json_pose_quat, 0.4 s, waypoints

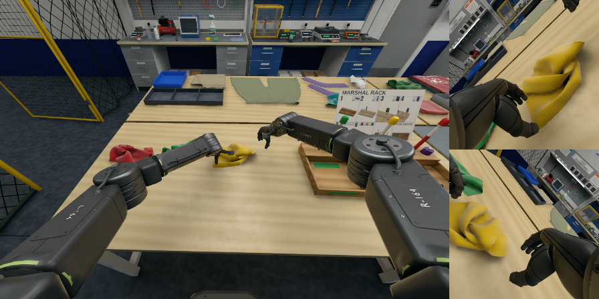R 709 -184 103, 0 0 -100, 95 32 0, 45, tips 13 11 105, 18 68 106, 4 69 105, -11 70 103, -24 70 92. L 659 36 52, 0 0 -100, -100 2 0, 46, tips 13 -10 105, 18 -69 105, 4 -69 105, -11 -69 102, -23 -71 92. Base. Head 0 45. Camera 137 -1 635, 70 0 -71, 0 -100 0
{"right": {"position": [0.709, -0.184, 0.103], "rotation": [0.000, -0.581, -0.814, 0.002], "gripper": 0.045, "thumb": [0.013, 0.011, 0.105], "index": [0.018, 0.068, 0.106], "middle": [0.004, 0.069, 0.105], "ring": [-0.011, 0.070, 0.103], "little": [-0.024, 0.070, 0.092]}, "left": {"position": [0.659, 0.036, 0.052], "rotation": [0.000, -0.701, 0.714, -0.001], "gripper": 0.046, "thumb": [0.013, -0.010, 0.105], "index": [0.018, -0.069, 0.105], "middle": [0.004, -0.069, 0.105], "ring": [-0.011, -0.069, 0.102], "little": [-0.023, -0.071, 0.092]}, "base": [0.000, 0.000, 0.000], "head": [-0.001, 0.786]}

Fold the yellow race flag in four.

{"right": {"gripper": 0.046, "thumb": [0.013, 0.010, 0.105]}, "left": {"position": [0.655, 0.036, 0.012], "middle": [0.003, -0.068, 0.105]}}
